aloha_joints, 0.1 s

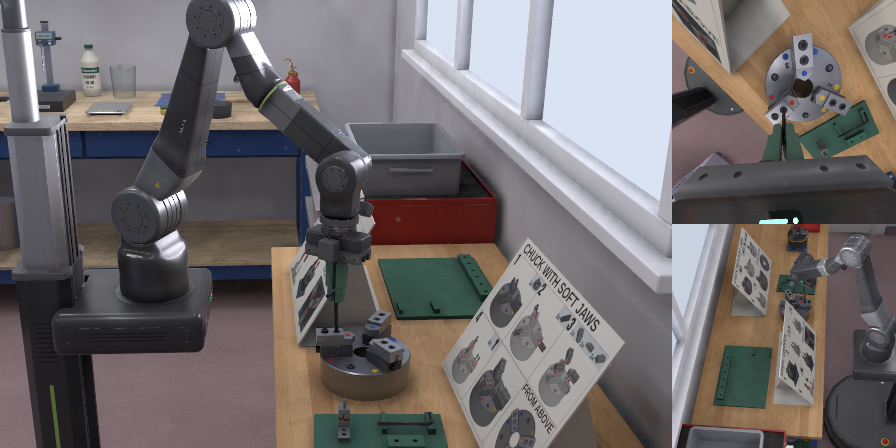R joints 26 31 94 -4 54 99, 429 -264 176, -3 -5 -100, 84 -54 0, 6. Torso joints 525. Base. Camera 333 -1647 805, 6 94 -33, 100 -6 1
[0.448, 0.549, 1.649, -0.071, 0.950, 1.735, 0.05, 0.525, 0.000, 0.000, 0.000]

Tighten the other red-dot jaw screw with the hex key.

[0.444, 0.544, 1.650, -0.079, 0.953, 1.741, 0.00, 0.525, 0.000, 0.000, 0.000]
